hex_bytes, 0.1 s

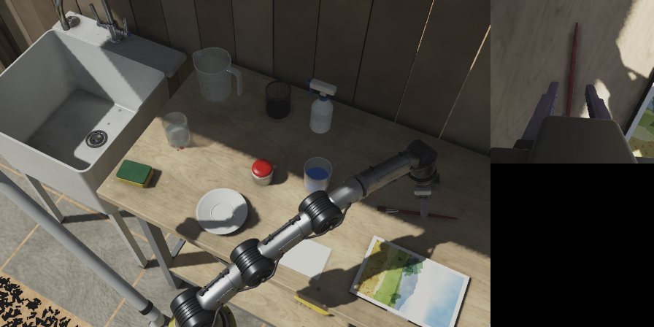R 433 1236 673, 26 97 -5, -17 0 -99, 36. Camera 1293, -4 83 56, 100 5 0

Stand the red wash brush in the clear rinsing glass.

8067FF81F8008008008CC
